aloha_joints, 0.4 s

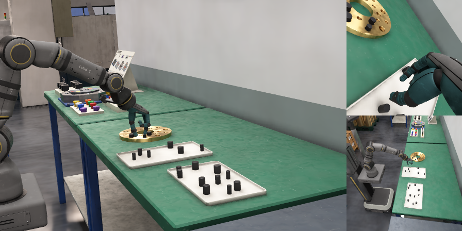R joints 9 14 23 106 -5 24 -1, 531 113 77, 1 0 -100, 96 27 1, 14, tips 13 20 105, 13 58 106, 6 36 62. Torso joints 476. Base. Camera 70 -1336 441, 37 91 -20, 92 -38 -5
[0.165, 0.238, 0.393, 1.854, -0.085, 0.419, -0.023, 0.18, 0.013, 0.020, 0.105, 0.013, 0.058, 0.106, 0.006, 0.036, 0.062, 0.476, 0.000, 0.000, 0.000]

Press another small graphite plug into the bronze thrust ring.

[0.256, 0.199, 0.418, 1.947, 0.008, 0.371, -0.138, 0.18, 0.013, 0.019, 0.105, 0.012, 0.059, 0.106, 0.006, 0.037, 0.061, 0.476, 0.000, 0.000, 0.000]
